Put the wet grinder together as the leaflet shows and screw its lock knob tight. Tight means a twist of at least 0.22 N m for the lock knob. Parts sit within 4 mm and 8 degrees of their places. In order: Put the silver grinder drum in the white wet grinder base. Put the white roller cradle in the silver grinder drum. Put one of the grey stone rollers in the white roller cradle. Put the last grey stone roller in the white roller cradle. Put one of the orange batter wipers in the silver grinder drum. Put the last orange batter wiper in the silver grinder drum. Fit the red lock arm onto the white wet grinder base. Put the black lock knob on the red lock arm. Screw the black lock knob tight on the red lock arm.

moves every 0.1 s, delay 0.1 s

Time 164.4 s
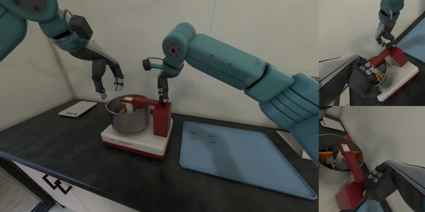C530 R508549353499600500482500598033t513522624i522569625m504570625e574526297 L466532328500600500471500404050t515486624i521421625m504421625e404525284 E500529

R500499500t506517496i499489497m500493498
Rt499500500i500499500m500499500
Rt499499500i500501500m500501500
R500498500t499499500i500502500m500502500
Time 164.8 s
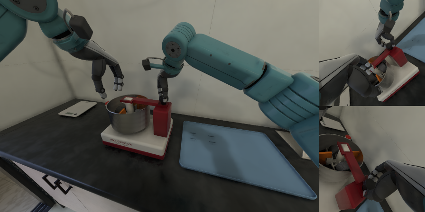C530 R507549353499600500482500598035t513520624i522569625m504571625e573526297 L466532328500600500471500404050t515486624i521421625m504421625e404525284 E500529

Rt500499500i500502500m500502500
R500497500t500498500i500503500m500503500
R500491500t501492500i500508500m500508500
R500482499t502490500i499511500m500510500
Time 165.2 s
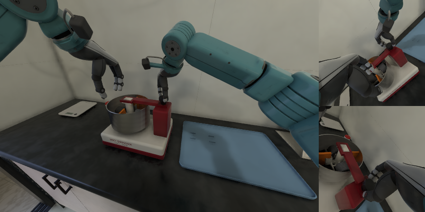C530 R507548353499600500483500599040t512518624i522572625m504573625e573526297 L466532328500600500471500404050t515486624i521421625m504421625e403525284 E500529

R500470499t502493500
R500460500
R500458500t501500500
R500462499
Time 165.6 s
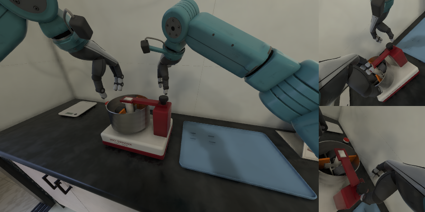C530 R508536353499600500483500599058t514510624i521583625m504583625e569520295 L466532328500600500471500404050t515486624i521421625m504421625e403525284 E500529

R500469500
R501477500500500499500
R500485500
R500490500
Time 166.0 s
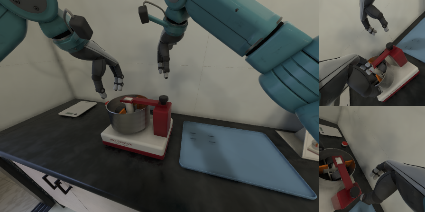C530 R508522353500600500483500599058t515510624i521583625m504583625e562512292 L466532328500600500471500404050t515486624i521421625m504421625e403525284 E500529

hold
hold
hold
hold
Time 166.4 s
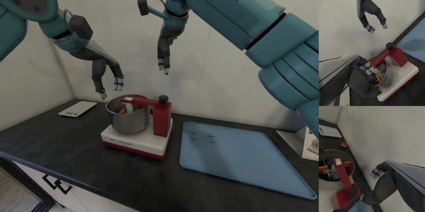C530 R508520353500600500483500599058t515510624i521583625m504583625e561510291 L466532328500600500471500404050t515486624i521421625m504421625e403525284 E500529

hold
hold
hold
hold
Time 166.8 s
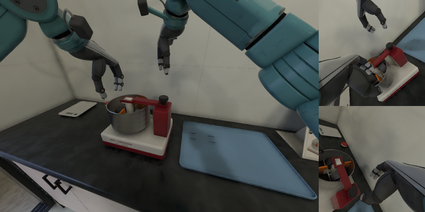C530 R508520353500600500483500599058t515510624i521583625m504583625e561511291 L466532328500600500471500404050t515486624i521421625m504421625e403525284 E500529

hold
hold
hold
hold
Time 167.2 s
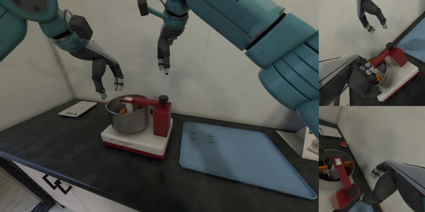C530 R508520353500600500483500599058t515510624i521583625m504583625e561511291 L466532328500600500471500404050t515486624i521421625m504421625e403525284 E500529

done
